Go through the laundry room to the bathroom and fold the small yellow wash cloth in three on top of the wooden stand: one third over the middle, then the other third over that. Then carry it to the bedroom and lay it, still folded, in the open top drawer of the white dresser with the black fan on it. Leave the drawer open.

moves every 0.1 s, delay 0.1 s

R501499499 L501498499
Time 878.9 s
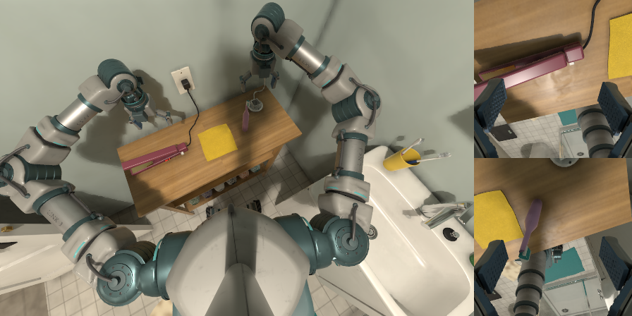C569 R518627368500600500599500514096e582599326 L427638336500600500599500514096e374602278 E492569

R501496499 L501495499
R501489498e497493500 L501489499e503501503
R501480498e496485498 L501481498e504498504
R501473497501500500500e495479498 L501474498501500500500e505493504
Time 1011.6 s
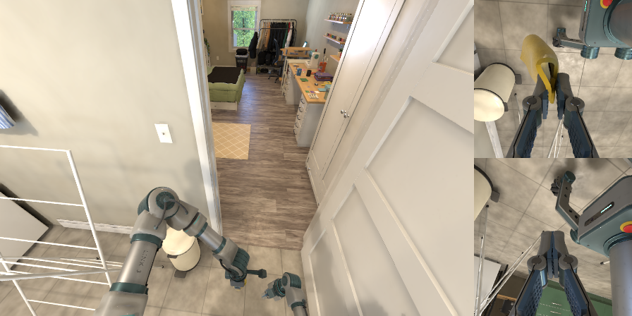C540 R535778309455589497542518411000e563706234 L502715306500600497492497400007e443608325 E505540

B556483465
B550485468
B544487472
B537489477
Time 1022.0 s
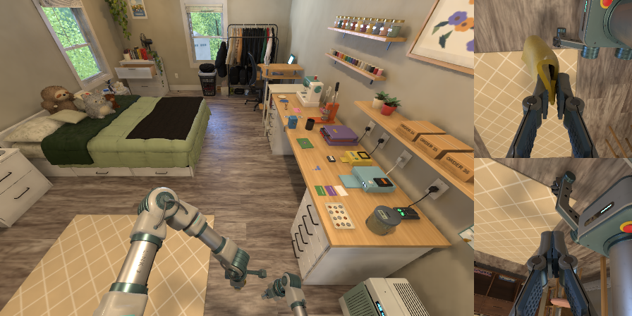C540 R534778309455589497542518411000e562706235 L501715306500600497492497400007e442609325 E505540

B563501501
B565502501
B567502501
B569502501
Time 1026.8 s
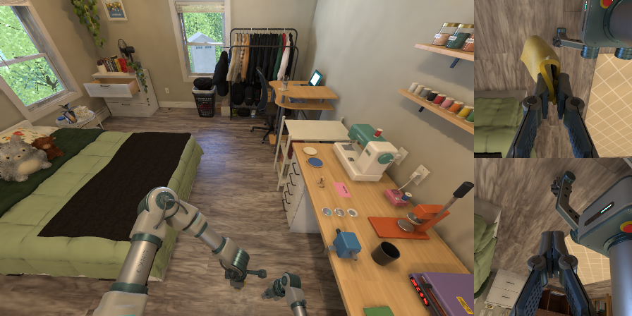C540 R535778309455589497542518411000e563706234 L501715306500600497492497400007e443608325 E505540

B503500500
B506500500
B510500500
B514500500
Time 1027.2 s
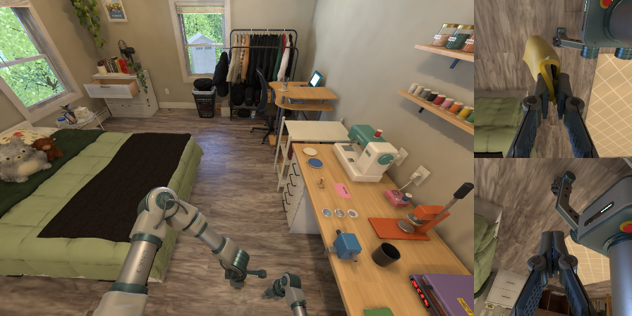C540 R535778310455589497542518411000e562706235 L501715306500600497492497400007e442609326 E505540

B517500501
B520500501
B524500500
B527500500
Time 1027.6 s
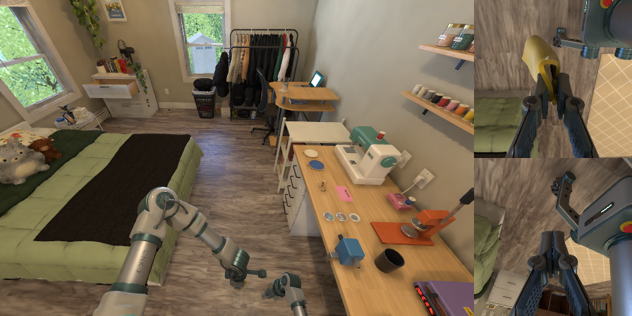C540 R535778309455589497542518411000e562706235 L501715306500600497492497400007e442609326 E505540

B531500500
B534500500
B537500501
B540500501
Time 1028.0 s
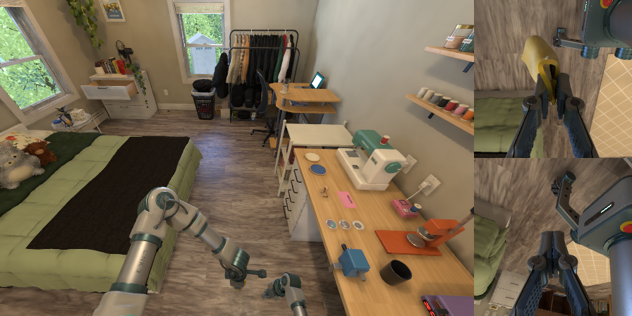C540 R535778309455589497542518411000e562706235 L501715306500600497492497400007e442609326 E505540

B543500500
B545500500
B548500501
B552500501
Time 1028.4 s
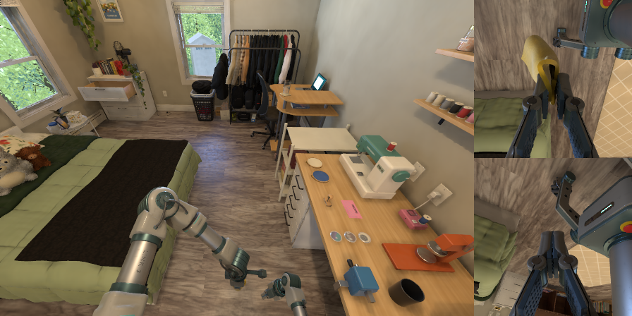C540 R534778309455589497542518411000e562706235 L501715306500600497492497400007e442609325 E505540

B554500501
B556500500
B559500500
B561500501
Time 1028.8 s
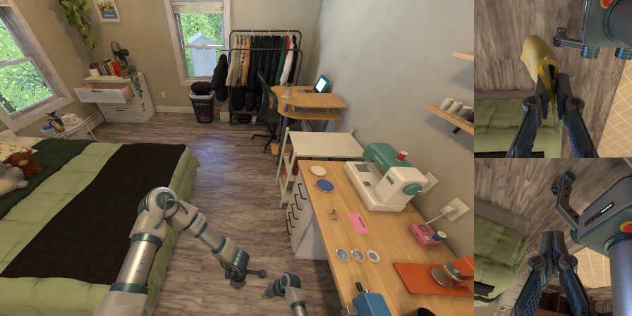C540 R534778309455589497542518411000e562706234 L501715306500600497492497400007e442608325 E505540

B563500501
B565500501
B567500501
B569500501
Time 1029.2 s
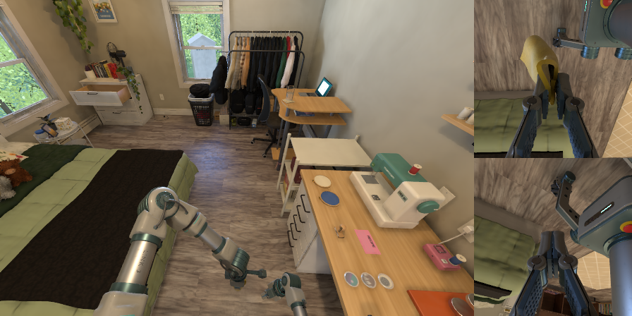C540 R534778309455589497542518411000e562706234 L501715306500600497492497400007e442608325 E505540

B570500501
B572500501
B573500500
B574501500
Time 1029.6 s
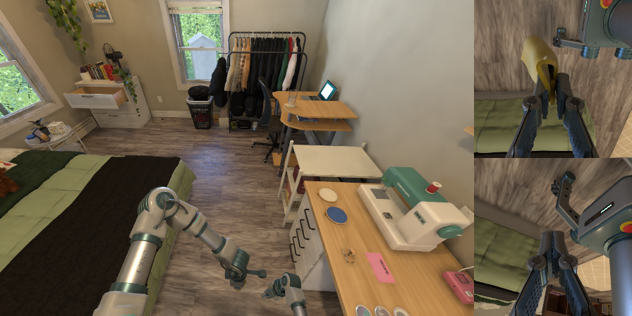C540 R535778309455589497542518411000e562706234 L501715306500600497492497400007e442608325 E505540

B575501501
B576500501
B577500501
B577500501
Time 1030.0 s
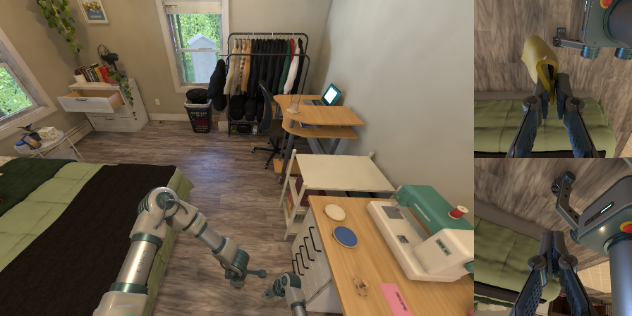C540 R535778309455589497542518411000e563706234 L501715306500600497492497400007e443608325 E505540

B577500501
B578500501
B578500501
B577500501
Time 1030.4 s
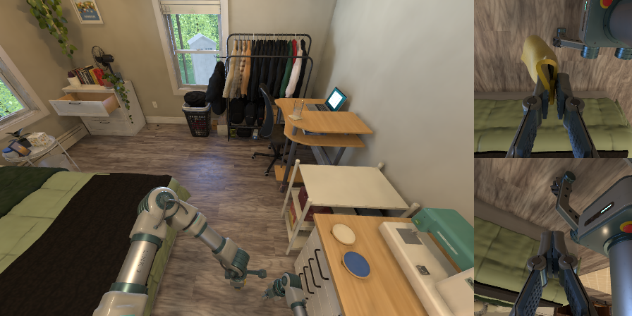C540 R534778309455589497542518411000e562706234 L501715306500600497492497400007e442608325 E505540

B577500501
B577500501
B576500501
B575500501
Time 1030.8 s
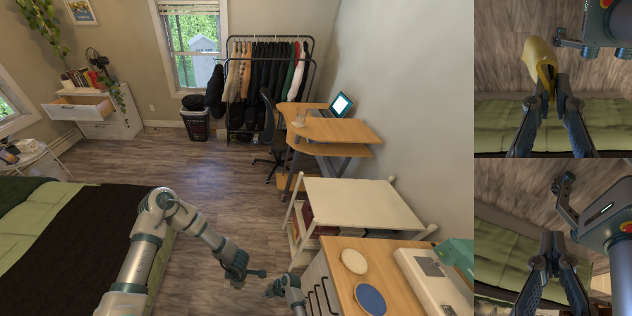C540 R535778309455589497542518411000e562706234 L501715306500600497492497400007e442608325 E505540

B575500501
B574500501
B572500500
B571500500
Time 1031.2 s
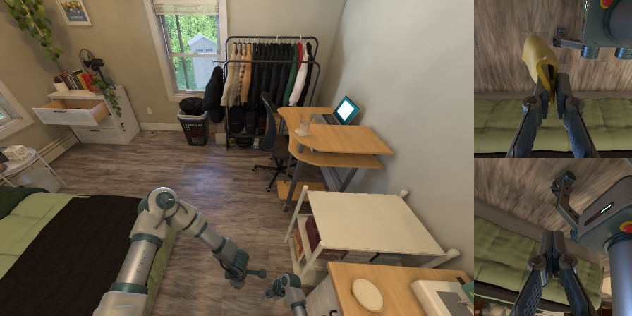C540 R534778309455589497542518411000e562706234 L501715306500600497492497400007e442608325 E505540

B570501501
B568501501
B565500501
B564500501
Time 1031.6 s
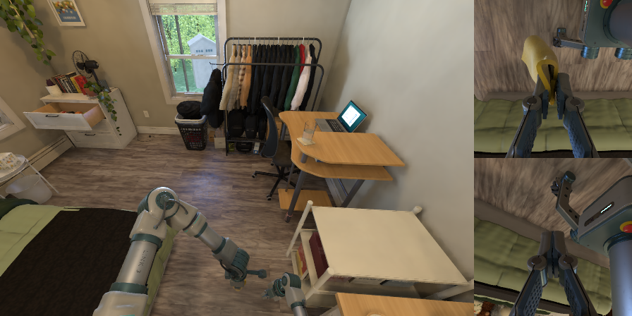C540 R534778309455589497542518411000e562706234 L501715306500600497492497400007e442608325 E505540

B562500501
B559500501
B557500500
B555500500
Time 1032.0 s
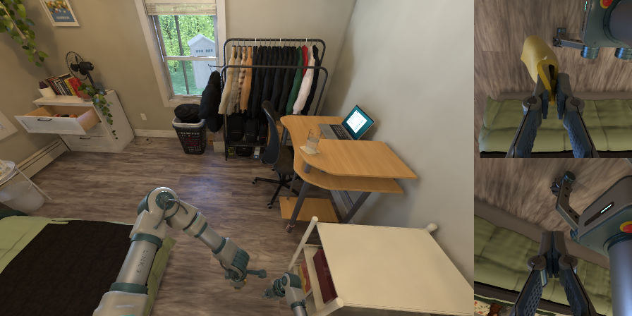C540 R534778309455589497542518411000e562706234 L501715306500600497492497400007e442608325 E505540

B553500501
B550500501
B547500500
B544500500
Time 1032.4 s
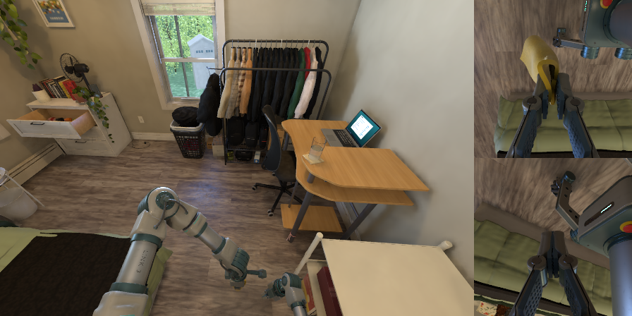C540 R534778309455589497542518411000e562706234 L501715306500600497492497400007e442608325 E505540

B541500501
B538500501
B535500500
B532500500
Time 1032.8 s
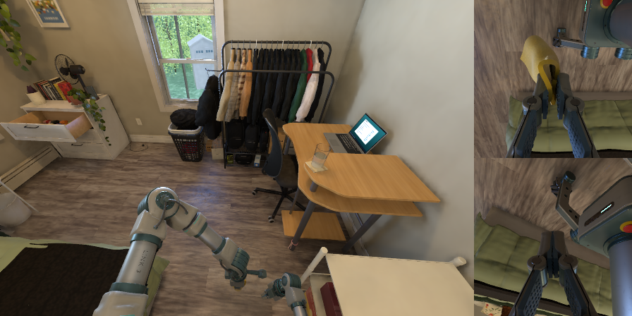C540 R534778309455589497542518411000e562706234 L501715306500600497492497400007e442608325 E505540

B528500501
B525500501
B522500500
B519500500
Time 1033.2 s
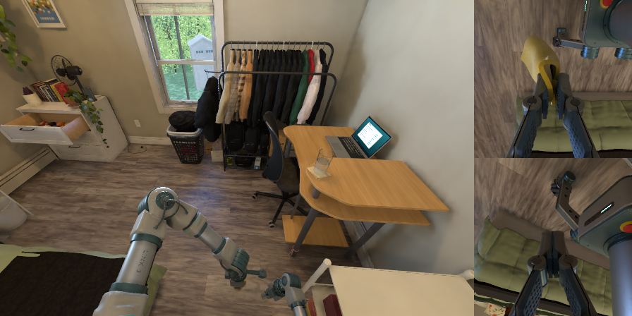C540 R534778309455589497542518411000e562706234 L501715306500600497492497400007e442608325 E505540

B515500500
B511500500
B508500500
B505500500
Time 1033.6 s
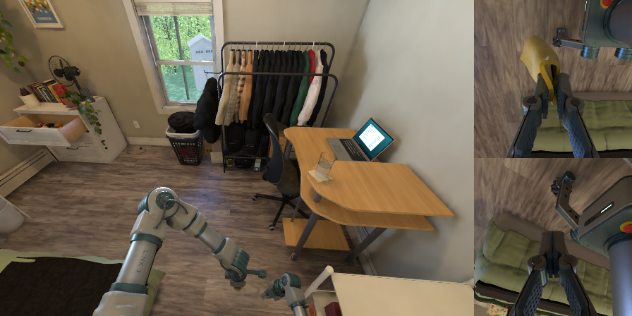C540 R534778309455589497542518411000e562706234 L501715305500600497492497400007e442608325 E505540

hold
hold
hold
hold
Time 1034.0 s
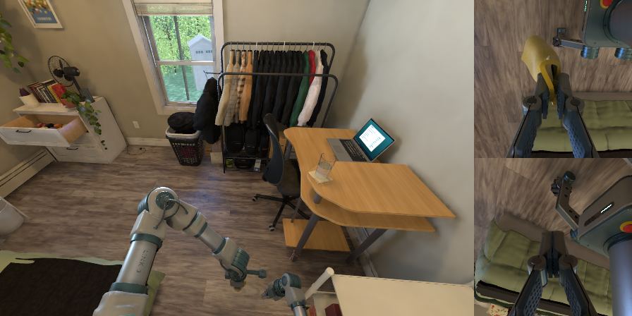C540 R534778309455589497542518411000e562706234 L501715306500600497492497400007e442608325 E505540

hold
hold
hold
E506504
E526519
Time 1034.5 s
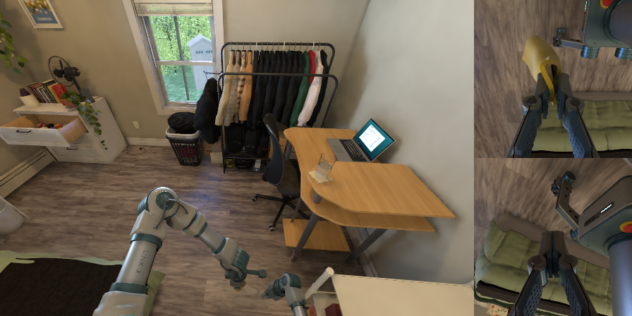C540 R535778309455589497542518411000e562706234 L501715306500600497492497400007e442608325 E505540

E554540
E574555
E573555
E550538
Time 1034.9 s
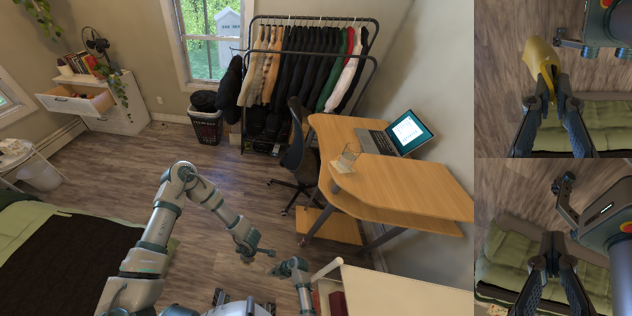C547 R548776304455589505526518405000e562703225 L514712306500600497474497403007e460606335 E515547

hold
hold
hold
hold
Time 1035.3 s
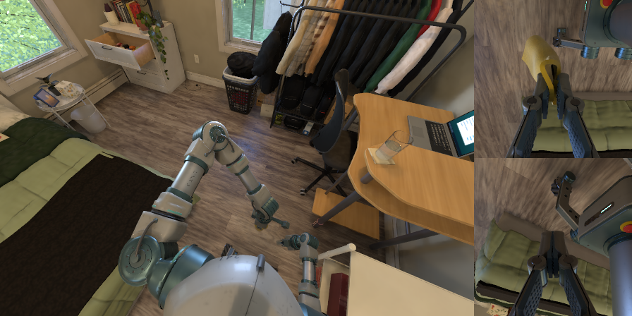C555 R560773296456589513509518402000e560701216 L527710304499600497458497409007e479603343 E525555

hold
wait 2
B504500502
B510501504
B517501507
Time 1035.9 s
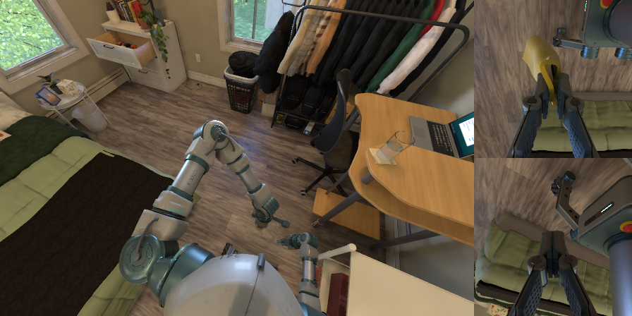C555 R560773297457589513509519402000e561701217 L528710305499600497458497409007e479603343 E525555

B524501510
B531502513
B537503516
B543503519
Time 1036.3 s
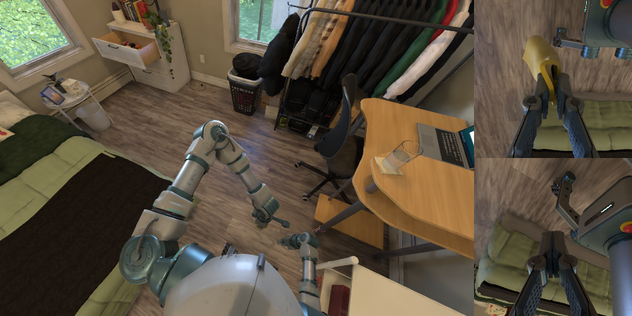C555 R560773297456589513509519402000e559701215 L527710305499600497458497409007e479604342 E525555

B549504522
B554504523
B559505525
B563505527
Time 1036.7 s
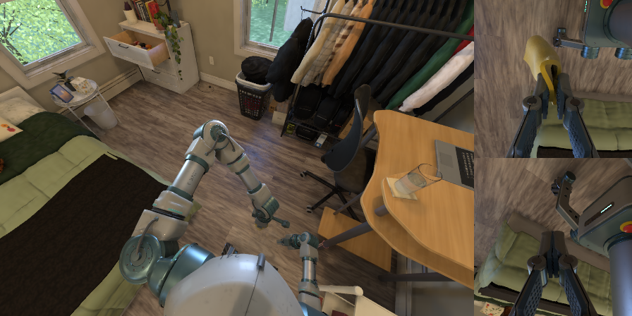C555 R560773297456589513509518402000e559701213 L527710305499600497458497409007e478603341 E525555

B567505529
B570505530
B571506531
B572507532
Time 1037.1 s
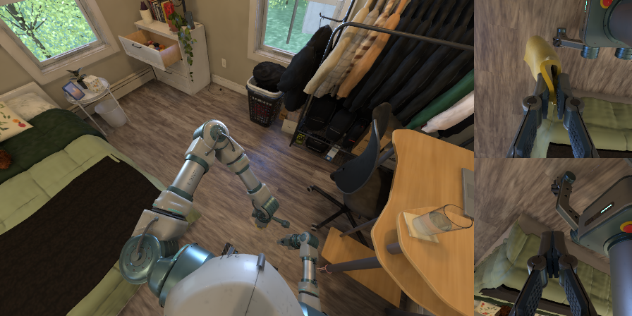C555 R559773296456589513509518402000e558701212 L527710305499600497458497409007e478603340 E525555

B573506532
B574506531
B572506531
B571506531
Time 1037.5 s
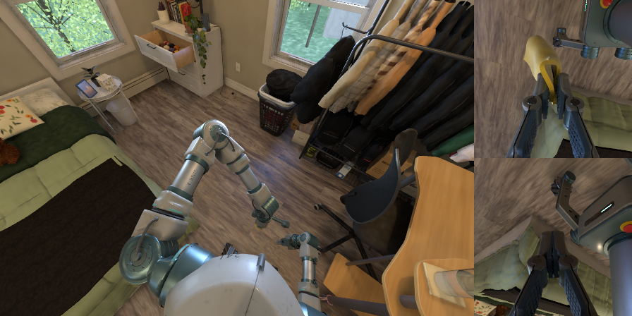C555 R559773296456589513509518402000e558701212 L527710304499600497458497409007e478603339 E525555

B569506530
B566505529
B562505527
B559505525
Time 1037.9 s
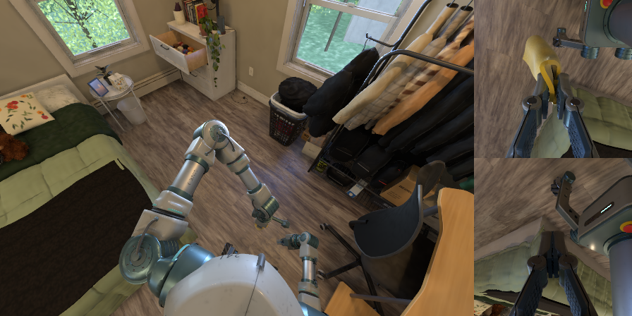C555 R559773296456589512509518402000e558701212 L527710304499600497458497409007e478603339 E525555

B554504523
B549503521
B542503519
B537503516
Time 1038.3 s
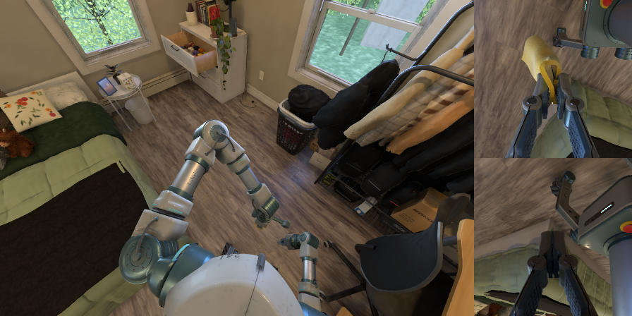C555 R560773296456589512509518402000e559701213 L527710304499600497458497409007e478603340 E525555

B530502513
B524502510
B517501507
B510500504
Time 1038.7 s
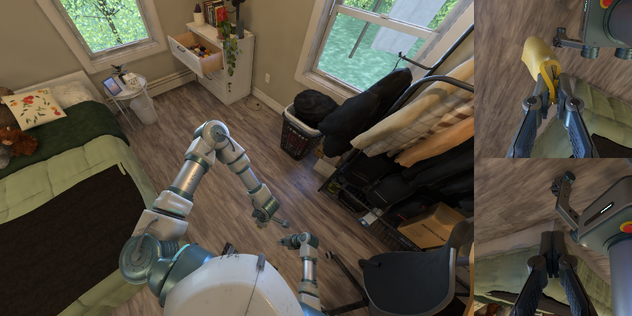C555 R560773296456589512509518402000e560701214 L527710304499600497458497409007e479603341 E525555

B504500502
B505501503
B510501507
B518501511
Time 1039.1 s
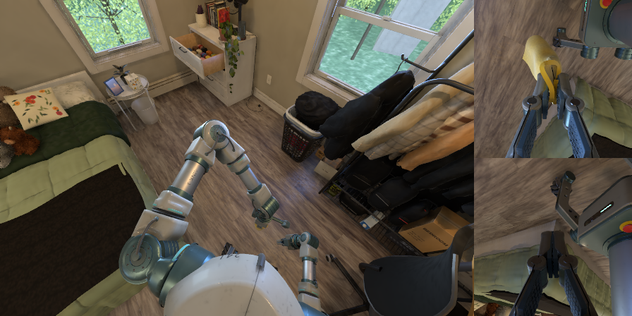C555 R560773297457589513509519402000e560701217 L527710305499600497458497409007e479603343 E525555

B525502514
B532503518
B539503522
B545504526
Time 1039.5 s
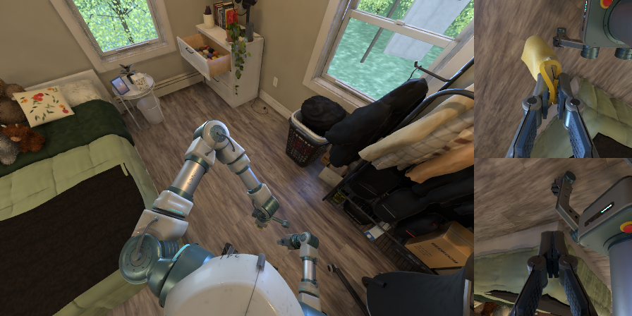C555 R560773297456589513509519402000e559701215 L527710305499600497458497409007e479604342 E525555

B550504529
B554505531
B559506534
B563506536
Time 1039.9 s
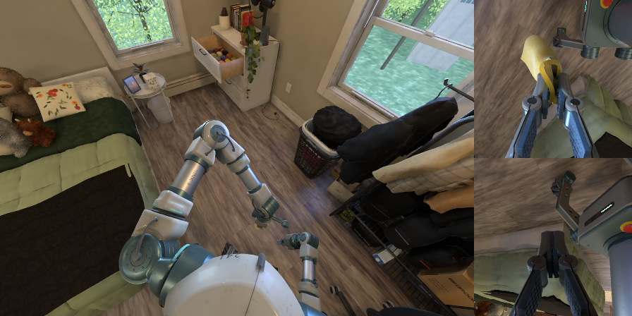C555 R559773297456589513509518402000e559701213 L527710305499600497458497409007e479603341 E525555

B566506538
B569507540
B571507541
B573507542
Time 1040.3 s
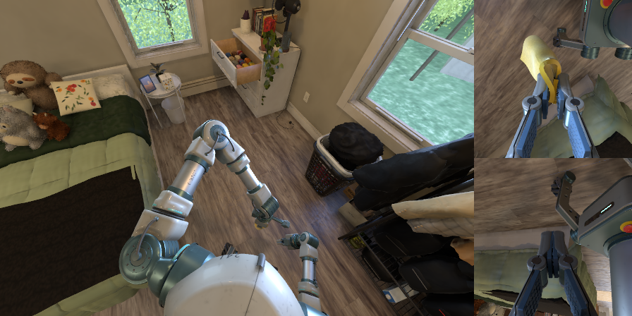C555 R559773297456589513509518402000e558701212 L527710305499600497458497409007e478603340 E525555

B573508542
B573508542
B573507542
B572507541
